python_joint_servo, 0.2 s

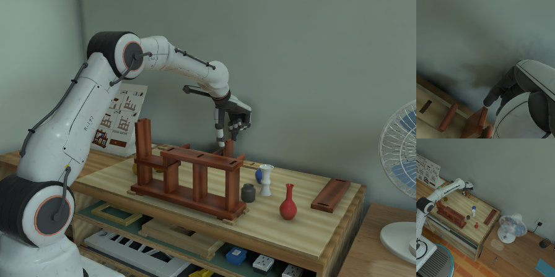R joints 0 35 72 -10 37 -9, 853 22 95, 7 0 -100, 100 0 7, 43, tips 21 22 177, 21 110 178, 9 62 106, -14 57 94, -30 55 85. Torso joints 405. Base. Camera -297 -606 475, 82 51 -28, 53 -85 0
arm.servo_j([-0.002, 0.619, 1.251, -0.173, 0.645, -0.154])
arm.gripper.move(0.043)
arm.move_thumb(0.021, 0.022, 0.177)
arm.move_index(0.021, 0.110, 0.178)
arm.move_middle(0.009, 0.062, 0.106)
arm.move_ring(-0.014, 0.057, 0.094)
arm.move_little(-0.030, 0.055, 0.085)
torso.move(0.405)
base.move(0.000, 0.000, 0.000)

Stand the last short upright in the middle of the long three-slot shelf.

arm.servo_j([-0.002, 0.624, 1.266, -0.168, 0.621, -0.146])
arm.move_index(0.021, 0.111, 0.178)
arm.move_middle(0.009, 0.062, 0.105)
